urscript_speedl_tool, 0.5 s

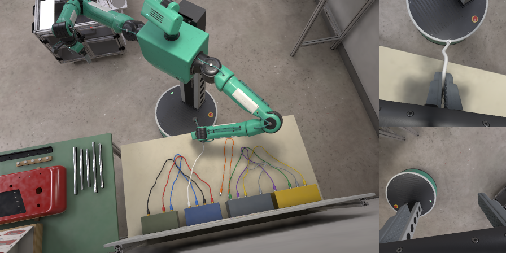R -643 1171 857, 0 100 0, -85 0 53, 110. L 18 1516 503, -8 95 29, 97 0 24, 5. Base. Camera 1546, -3 94 35, 100 3 0

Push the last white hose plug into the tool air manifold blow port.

speedl(in_tool([0.000, 0.000, 0.000, 0.00, 0.00, 0.00]), a=5) # right
rq_move(0) # right
speedl(in_tool([0.028, -0.026, -0.161, 0.12, 0.02, -0.36]), a=5) # left
rq_move(255) # left
set_base([0.000, 0.000, 0.000])
